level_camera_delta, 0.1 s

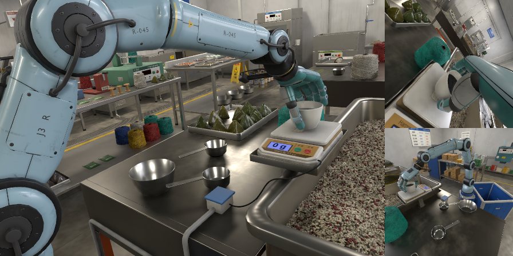R 285 268 766, 30 95 -7, 54 -11 83, 70, tips 18 9 148, 25 96 150, 5 98 149, -15 93 145, -33 94 130. Camera 474, -4 33 94, 99 12 0

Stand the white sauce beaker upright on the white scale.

R499505499500500500485t500504500i500497500m500499500r500500500l500501500
